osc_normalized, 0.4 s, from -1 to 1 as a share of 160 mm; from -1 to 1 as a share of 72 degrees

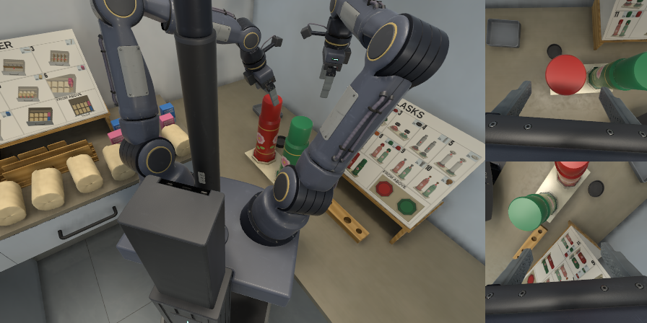R 433 -212 396, 1 0 -100, 100 9 1, 100. L 427 -40 331, 28 -31 -91, -74 -67 0, 100. Base. Camera -345 -141 819, 67 15 -73, 26 -96 4

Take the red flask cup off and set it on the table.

[0.000, -0.001, 0.002, 0.000, 0.000, 0.000, -0.82, 0.082, -0.083, -0.228, -0.004, -0.003, 0.000, -0.82, 0.000, 0.000, 0.000]
